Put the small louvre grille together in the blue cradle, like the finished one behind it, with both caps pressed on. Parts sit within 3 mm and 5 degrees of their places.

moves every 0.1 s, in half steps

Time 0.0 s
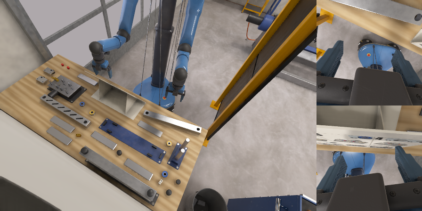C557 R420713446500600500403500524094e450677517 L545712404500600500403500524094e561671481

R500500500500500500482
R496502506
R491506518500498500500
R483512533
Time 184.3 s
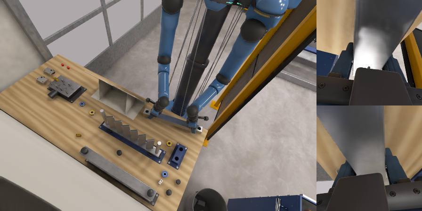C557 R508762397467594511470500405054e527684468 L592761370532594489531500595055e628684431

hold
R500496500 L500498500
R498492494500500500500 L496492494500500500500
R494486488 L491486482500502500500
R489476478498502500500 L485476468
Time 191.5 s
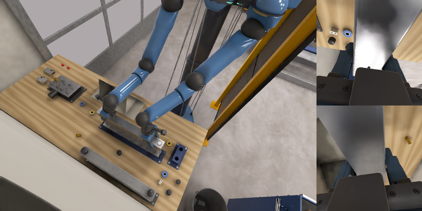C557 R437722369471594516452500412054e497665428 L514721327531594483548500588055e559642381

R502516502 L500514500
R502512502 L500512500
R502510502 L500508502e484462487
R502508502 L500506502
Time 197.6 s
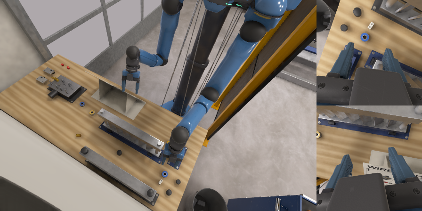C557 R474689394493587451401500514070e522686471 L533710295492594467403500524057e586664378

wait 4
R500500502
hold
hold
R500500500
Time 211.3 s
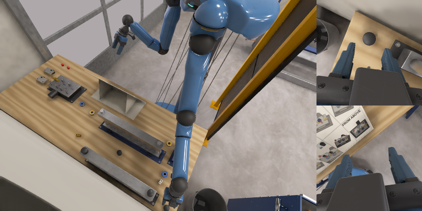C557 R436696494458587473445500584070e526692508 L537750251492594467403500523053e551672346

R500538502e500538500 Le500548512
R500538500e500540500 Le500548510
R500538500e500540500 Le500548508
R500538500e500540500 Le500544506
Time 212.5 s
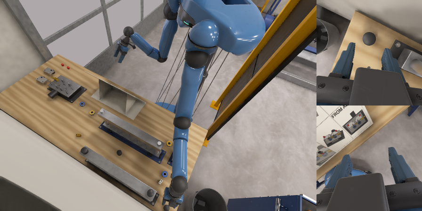C557 R436715494458587473445500584070e526711508 L537751251492594467403500523053e551694350

hold
hold
L500508494
L498518488500502500500
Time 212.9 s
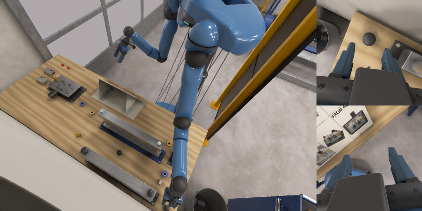C557 R436715494458587473445500584070e526711508 L537751250492594467403500523053e551693349

L495530480
L495540474
L495546480
L498546486
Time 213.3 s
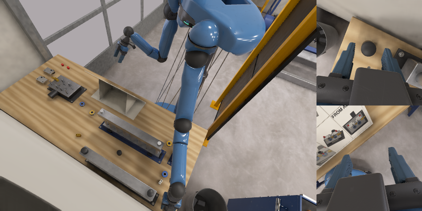C557 R436715494458587473445500584070e526711508 L536760245491594467403500524053e550688343

L500536494
L500522498
L500512502
hold
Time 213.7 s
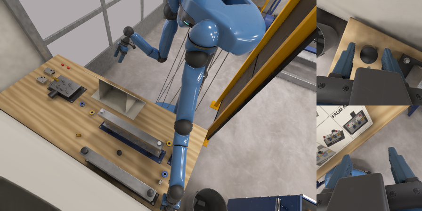C557 R436715494458587473445500584070e526711508 L536766245491594467403500524053e550685339

hold
hold
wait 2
L500500498
hold
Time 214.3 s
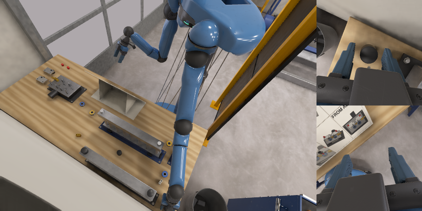C557 R436715494458587473445500584070e526711508 L536766245491594467403500524053e550685339

hold
hold
L500506502500500498500
L500510502
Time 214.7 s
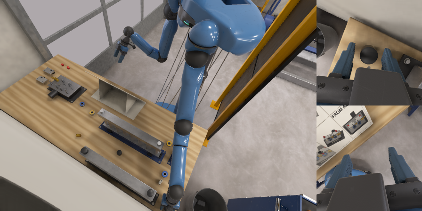C557 R436715494458587473445500584070e526711508 L536766245492594467403500524053e550684339

L500510502
L500506500
hold
L500500500
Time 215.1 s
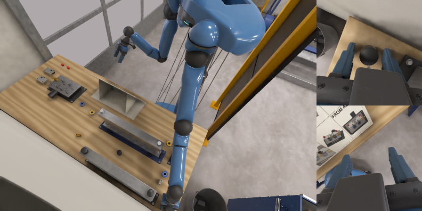C557 R436715494458587473445500584070e526711508 L536768245492594467403501524053e550683338

hold
hold
L500500500500500500463
hold
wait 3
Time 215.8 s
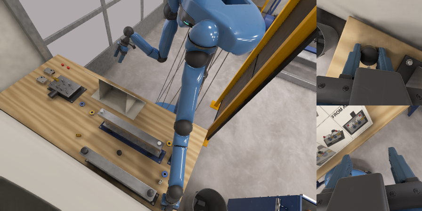C557 R436715494458587473445500584070e526711508 L536768245492594467403501524032e550683338

hold
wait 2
R500496502 L500494500
R500484502e500486500 L500484500e500488500
R500470500e500468500 L500470500e500468498
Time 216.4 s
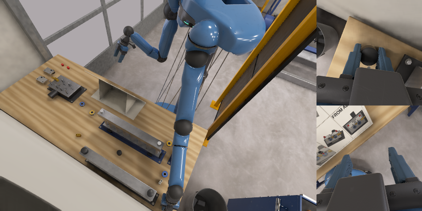C557 R436713494458587473445500584070e525710508 L536767245492594467403501524032e550683338

R500456500e498460500 L502456500e500460502
R502448500e494458500 L502448502e500466508
R502450500e494458500 L500450502e500466506
R500458500e500460500 L500458500e500460500
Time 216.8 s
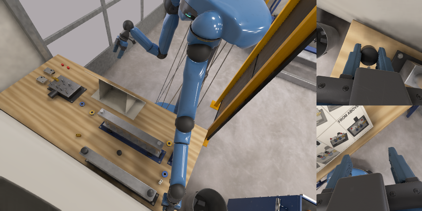C557 R436703494458587473446500584070e524701508 L536756245492594467403501524032e550674339

R498462500e500460500 L500462500e500460498
R500462500e500460500 L500460500e500460500
R500460500e502460500 L500460500e500460500
R500460502e502460500 L500460500e500460500
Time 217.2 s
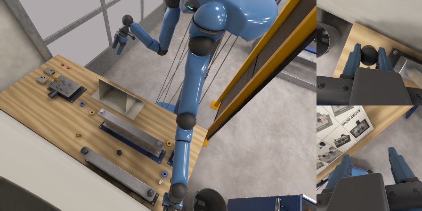C557 R436694494458587473445500584070e524692508 L536747245492594467403501524032e550665339

R500468502e506460500 L500468500e500456496
R500482500e510470500 L500482502e500460492
hold
hold
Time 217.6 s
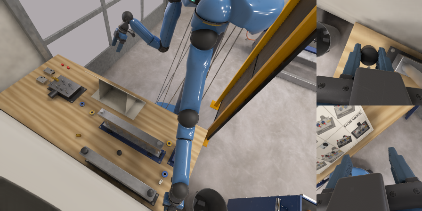C557 R436690494458587473445500584070e526686508 L536743245492594467403501524032e550658338

hold
hold
hold
L500492508
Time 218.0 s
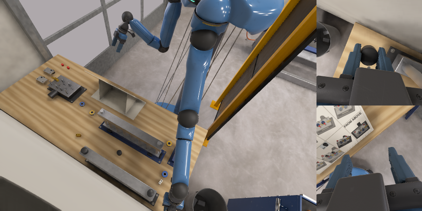C557 R436690494458587473445500584070e526686508 L536743245492594467403501524032e550658338

L501484520
L501476536
L500466548
L500458558
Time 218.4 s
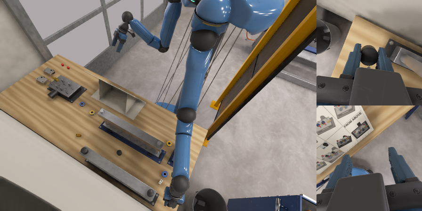C557 R436690494458587473445500584070e526686508 L536738252492594467403501524032e551668350

L500454564
L500454566
L498454566
L496454564
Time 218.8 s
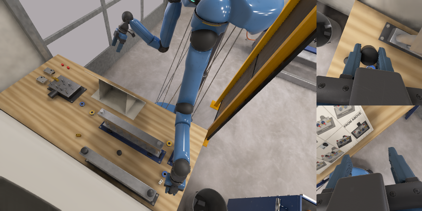C557 R436690494458587473445500584070e525686508 L536727266492594466403501524032e552678365

L492456564
L484460567
L478464567
L474464567
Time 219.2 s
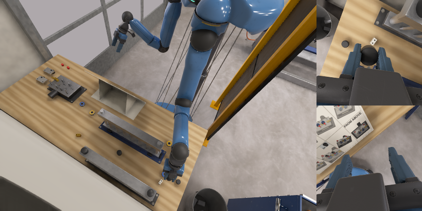C557 R436690494458587473446500584070e526686508 L533718281492594467403501524032e553682377

L472464567
L472466565
L472468565
L472472567
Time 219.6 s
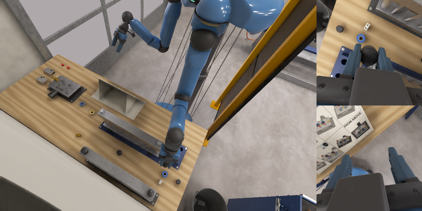C557 R436690494458587473445500584070e526686508 L528710296492594466403501524032e553685387

L472478569
L472486571
L472492573
L480498569
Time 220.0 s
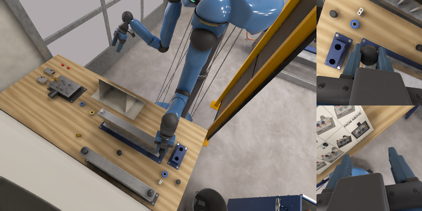C557 R436690494458587473445500584070e526686508 L522706312493594467403501524032e555686398

L488504558
L493506544
L499506530
L500504514
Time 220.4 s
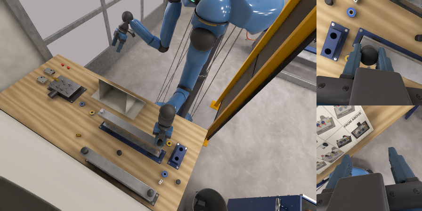C557 R436690494458587473445500584070e525686508 L520707322492594467403501524032e559686406

L500502504
L498500500500498500500
hold
hold
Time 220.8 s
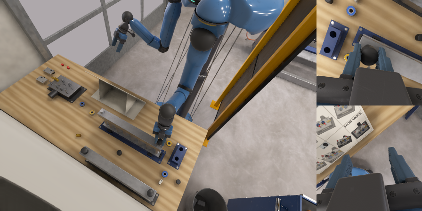C557 R436690494458587473445500584070e525686508 L520708323493594467403501523032e559686406

L502504500
L500508500
L500512500
L500512500
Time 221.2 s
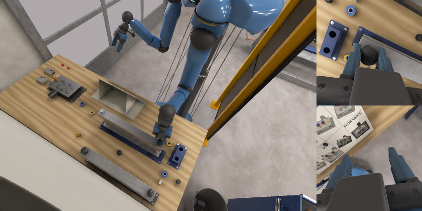C557 R436690494458587473445500584070e525686508 L520709323493594467403501523032e560686407

L500510500
L500510500
L500510502
L500510502
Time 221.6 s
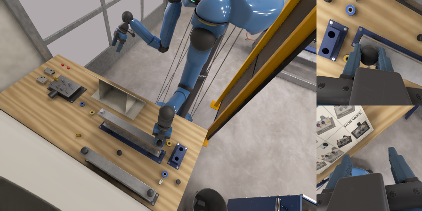C557 R436690494458587473445500584070e525686508 L520712323493594467403501523032e560686408

L500506500
hold
hold
L500504500
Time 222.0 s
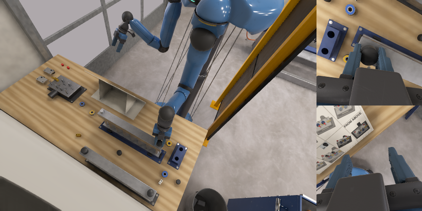C557 R436690494458587473445500584070e525686508 L520713323493594467403501523032e560686408

L500508500
L502510500
L502510500
L500510500
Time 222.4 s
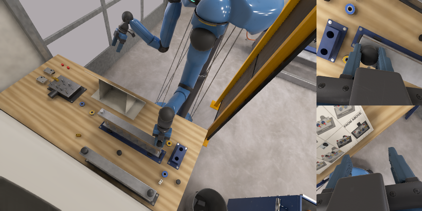C557 R436690494458587473445500584070e525686508 L520715323493594467403501523032e561686409

L500508500
L500510500
L500512500
L500514498
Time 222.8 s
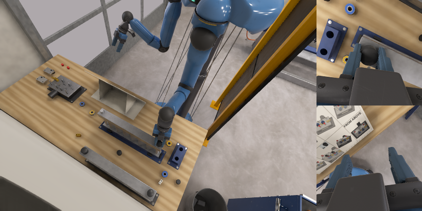C557 R436690494458587473445500584070e526686508 L520715323493594466403501523032e561686409

L500516498
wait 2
L500520496
L498524496
L500528496
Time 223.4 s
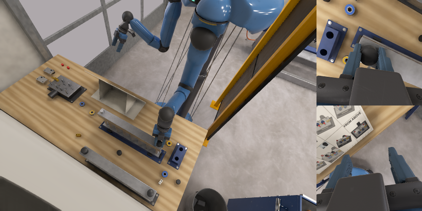C557 R436690495458587472445500584070e526686508 L520715323492594466403501523032e561686409

L500530496
L500532496
hold
hold
L500524498
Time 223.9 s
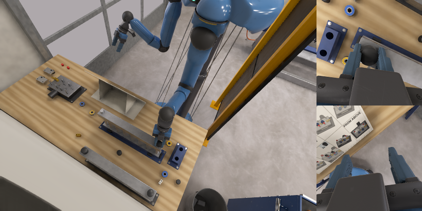C557 R436690495458587472445500584070e526686508 L520715323492593465403500523032e561686409

L500516500
L500508500
L502502502
L502498502
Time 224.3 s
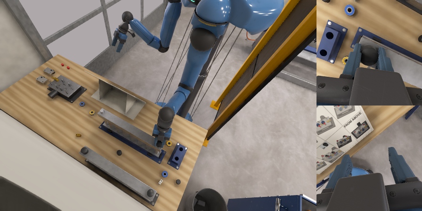C557 R436690494458587473445500584070e525686508 L520715322492594466403500523032e561686409

L502494502
hold
hold
hold
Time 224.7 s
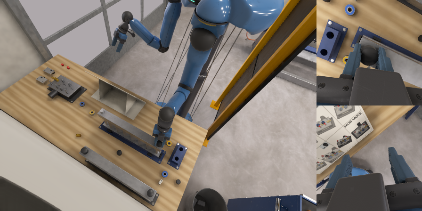C557 R436689494458587473445500584070e525686508 L520715323492594466403500523032e561686409

L500500502
L500498502
L500494502
L500488502
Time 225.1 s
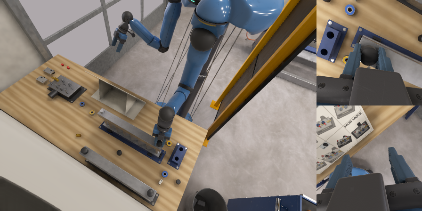C557 R436689494458587473445500584070e525686508 L520714323492594466403500523032e561686409

L502484502
L502484502
L500484502
L500484502
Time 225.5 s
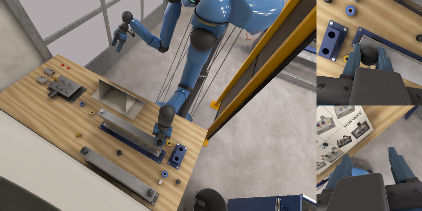C557 R436690494458587473445500584070e525686508 L520710323492594466403500523032e560686408

L500486500
L500488500
L500492502502500500500
hold
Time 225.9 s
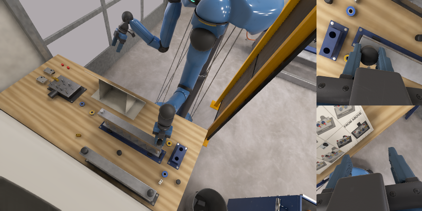C557 R436690494458587473445500584070e525686508 L520708323492594466403500523032e560686407

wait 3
L502500502
hold
hold
L500506502
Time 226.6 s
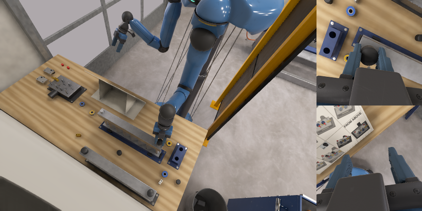C557 R436690494458587473445500584070e525686508 L520709323492594466403500523032e560686407

L500514502
L500518502
L500518502
L500518502
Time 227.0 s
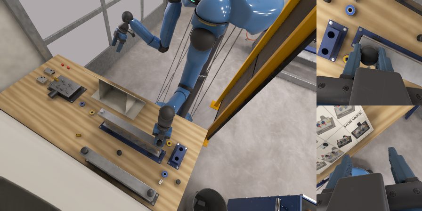C557 R436690494458587473445500584070e525686508 L520713323492594466403500523032e561686408

L500516502
L500514502
L500512500
L502510500
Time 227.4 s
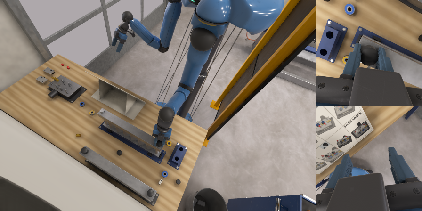C557 R436689494458587473445500584070e525686508 L520715323492594466403500523032e561686409

L502508500
L500510500
hold
hold
L500506500
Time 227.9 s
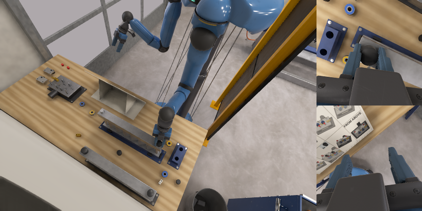C557 R436690494458587473445500584070e526686508 L520715323492594466403500523032e561686409

L500502500502500500521
hold
hold
hold
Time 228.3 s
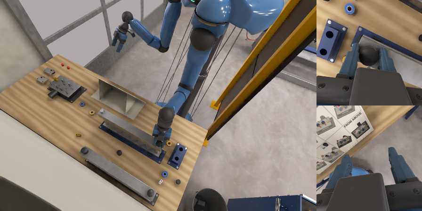C557 R436690494458587473445500584070e525686508 L520716323492594467403500523046e561686409

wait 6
L500498500
hold
hold
hold
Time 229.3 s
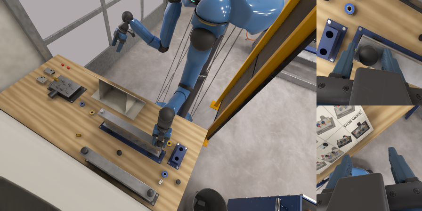C557 R436690494458587473445500584070e525686508 L520716323492594467403500523053e561686409

L500478494500502500500
L498456488500506500500
L489456482500512498500
L481468479502518498500
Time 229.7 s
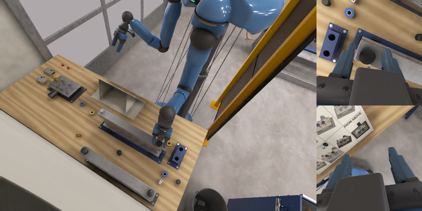C557 R436690494458587473445500584070e525686508 L519708321491594467404501528053e558686404

L473482477502526498500
L467490477502532498500
L463494479502536498500
L461496481502536498500
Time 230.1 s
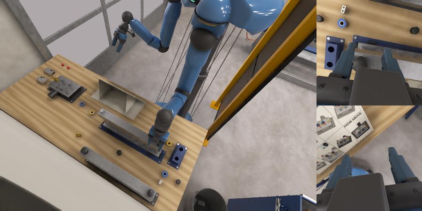C557 R436690494458587473445500584070e525686508 L512706316485595472413502550053e554686396

L459498483502536496500
L460500487502536496500
L456504493502536498500
L452506500502536498500
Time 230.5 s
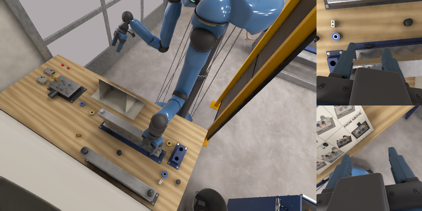C557 R436690494458587473445500584070e525686508 L502706313481596478430503572053e550685389

L452508502502536498500
L452508504502534498500
L452508504502534498500
L452508504502536498500
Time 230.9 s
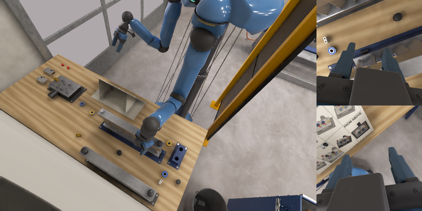C557 R436690494458587473445500584070e525686508 L492708314478596485452503588053e545683384

L452506504502536498500
L452508504502536498500
L452508506502536498500
L452510506500536498500
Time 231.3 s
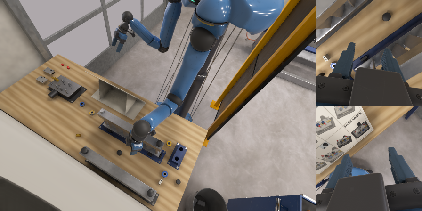C557 R436690494458587473445500584070e525686508 L481710315477597493479502598053e540681379

L450520508500534498500
L448530510502534498500
L445544516502534498500
L443554520502532498500
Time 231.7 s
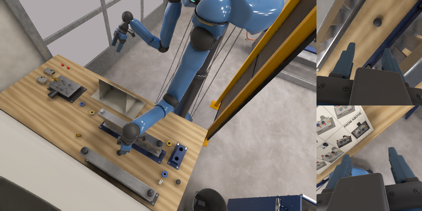C557 R436690494458587473445500584070e525686508 L469717318478598500506501600053e534679376

L445560520502530498500
L451564520502526498500
L464572513500518500500
L480578509498510500500
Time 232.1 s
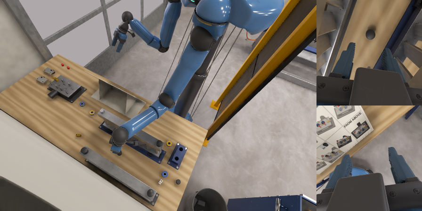C557 R436690494458587473445500584070e525686508 L458732322480598506525500597053e528676374

L490582506
L496584504
L500578504
L500568502
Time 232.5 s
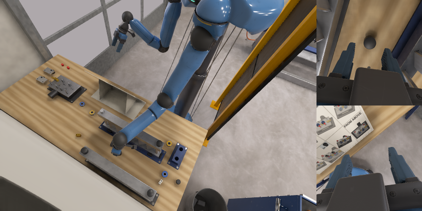C557 R436690494458587473445500584070e525686508 L457750323480598506527500596053e525675373

L498552500
L500534500
L500516500
hold
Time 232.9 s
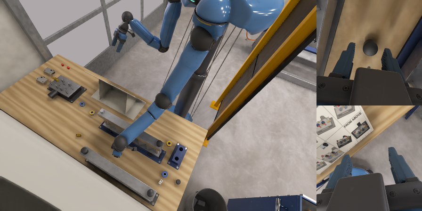C557 R436690494458587473445500584070e525686508 L456759323480598505527500596053e523673371

hold
L502510506502500502500
L502520508
L502526504
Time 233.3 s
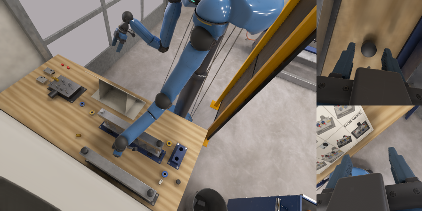C557 R436690494458587473445500584070e525686508 L457761324479598506527500596053e523673371

L500528500500502500500
L500528500
L500524500
L500518500
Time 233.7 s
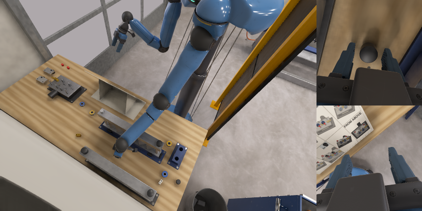C557 R436690494458587473445500584070e525686508 L457767324480598506528499596053e520670368

L500510500
L500504502
hold
hold
